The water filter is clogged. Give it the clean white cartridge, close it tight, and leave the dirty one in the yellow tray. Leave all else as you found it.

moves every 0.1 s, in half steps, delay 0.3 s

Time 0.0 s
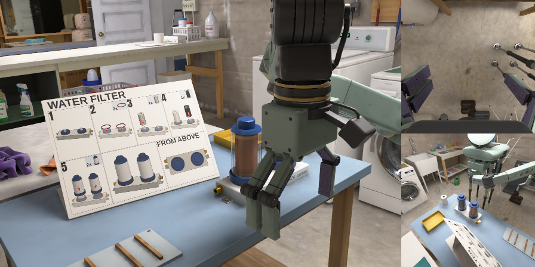C519 R530564357500600500578500563120e549536439

hold
R500494500
R500480500e500482500
R500464500e500464500
R502450499e502452499
R500450500e503454497
R500456500e501458497
R500462500e498460501
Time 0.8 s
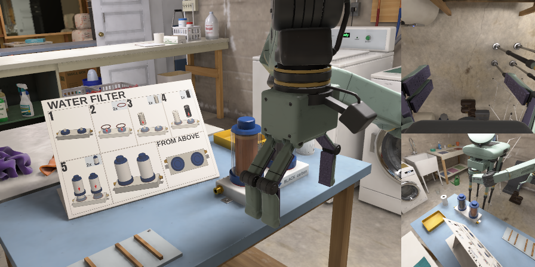C519 R530558357500600500578500563120e549532439

R500472500e495464504
R500486500
hold
hold
hold
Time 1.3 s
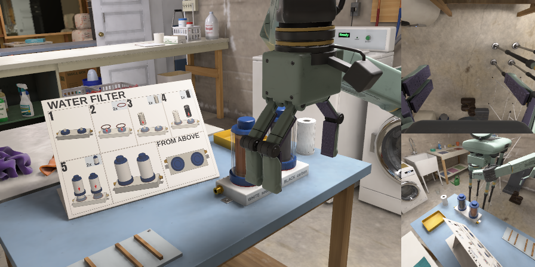C519 R530548357500600500578500563120e549521439

hold
R500500520500520500460
R498500542500542500460
R497498566500566500460
R498500579500580500460
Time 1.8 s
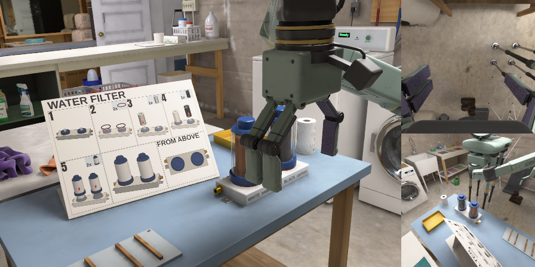C519 R530548358500600500578500562120e549521439

R499502587500590500465
R499504591499596498500
R498502594499596498500
R498500594501594497500
R498498594502596499500e538486581
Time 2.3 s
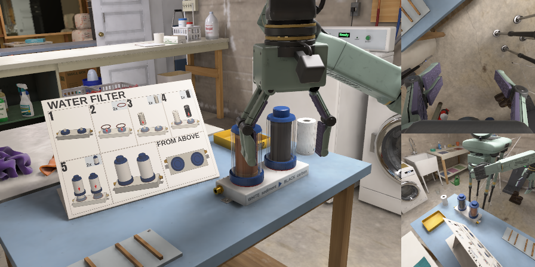C519 R530549376499600500600501501088e551517456

R499500591502594499500e532504576
R499502591502594499500e537500573
R499504591501594497500e545494572
R501502591500596500500e542504569
R501502591500594500500e545504566
